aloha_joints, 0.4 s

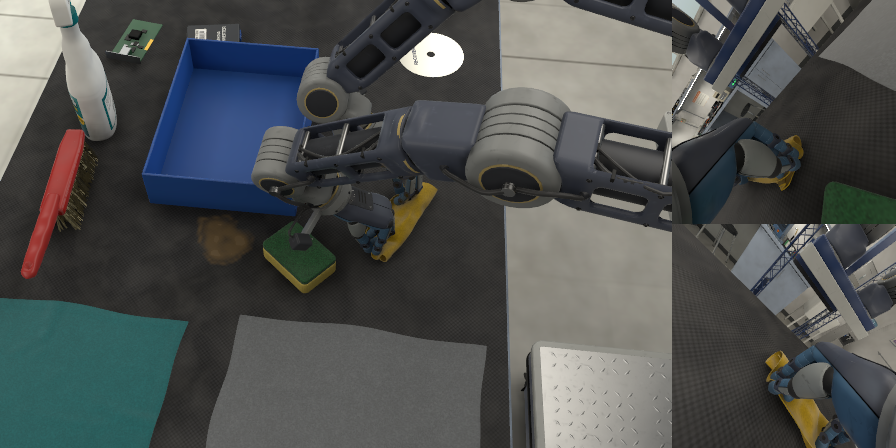R joints 15 76 21 67 -11 83 -159, 663 -148 14, -11 3 -99, -95 27 12, 0, tips 12 36 105, 17 45 106, 2 43 106, -11 39 102. L joints -12 84 8 41 8 94 -158, 701 -35 14, -10 -1 -100, 98 15 -10, 0, tips 13 -35 105, 18 -43 106, 4 -41 105, -11 -38 102. Torso joints 666. Camera 698 624 953, 5 -59 -80, -99 -11 1
[-0.211, 1.471, 0.135, 0.717, 0.146, 1.643, -2.753, 0.00, 0.013, -0.035, 0.105, 0.018, -0.043, 0.106, 0.004, -0.041, 0.105, -0.011, -0.038, 0.102, 0.257, 1.318, 0.372, 1.170, -0.183, 1.443, -2.781, 0.00, 0.012, 0.036, 0.105, 0.017, 0.045, 0.106, 0.002, 0.043, 0.106, -0.011, 0.039, 0.102, 0.666]

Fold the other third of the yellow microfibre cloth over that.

[-0.200, 1.383, 0.139, 0.836, 0.139, 1.607, -2.763, 0.00, 0.014, -0.050, 0.099, 0.017, -0.034, 0.102, 0.003, -0.038, 0.104, -0.011, -0.038, 0.102, 0.260, 1.260, 0.382, 1.206, -0.188, 1.452, -2.781, 0.00, 0.014, 0.051, 0.100, 0.017, 0.034, 0.102, 0.003, 0.039, 0.104, -0.011, 0.039, 0.102, 0.666]
